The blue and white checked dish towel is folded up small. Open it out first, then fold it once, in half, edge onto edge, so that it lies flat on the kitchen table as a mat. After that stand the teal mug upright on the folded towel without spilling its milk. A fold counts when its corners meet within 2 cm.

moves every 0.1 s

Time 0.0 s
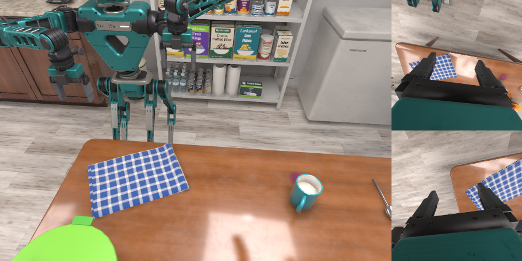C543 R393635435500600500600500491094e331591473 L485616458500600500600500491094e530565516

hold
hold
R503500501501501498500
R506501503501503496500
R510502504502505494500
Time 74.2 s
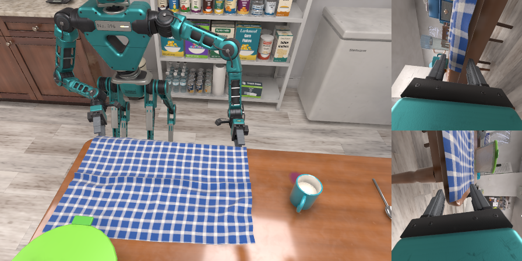C543 R398689441522531407507405470061e328676537 L547693427500507400500600507050e537621507

R500500500500500500460 L499495500
R500500500500500500460 L499490501
L500489503
R500500500500500500460 L500489505e506492514
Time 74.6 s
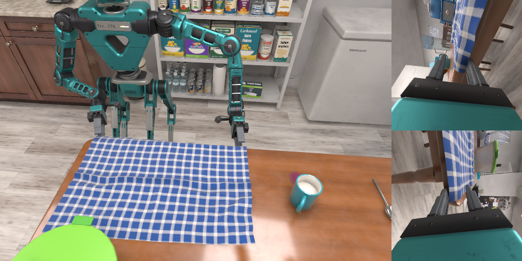C543 R398689441522530407507405470037e328676537 L547690428500507400500600507050e538618510

R500500500500500500460 L501491507e506494516
R500500500500500500467 L501492507
L500492501
R500500500 L500492496
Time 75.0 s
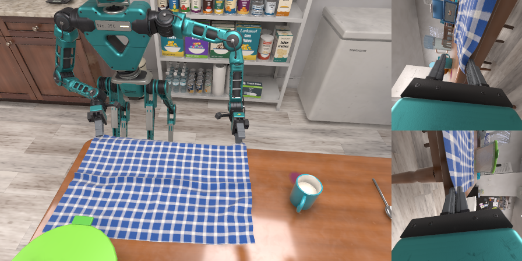C543 R398689441522531407507405470002e328675537 L547686429500507400500600507050e541616515

L500493494
L499495493
hold
L500500498
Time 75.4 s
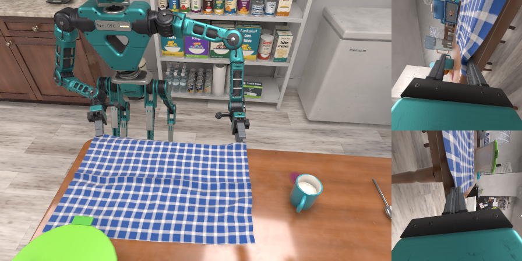C543 R398689441522530407507405470002e328675537 L547684427500507400500600507050e541615516

hold
L500500500
L500500501
L500499504
L501498507
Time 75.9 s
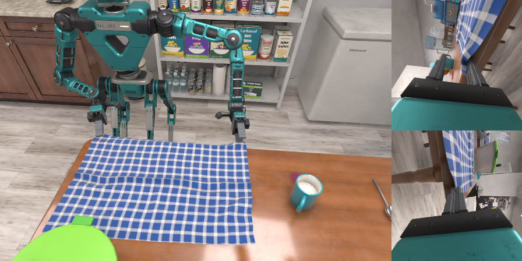C543 R398689441522530407507405470002e328675537 L547684428500507400500600507050e541615516

L501497509
L501497509
L500498506
hold
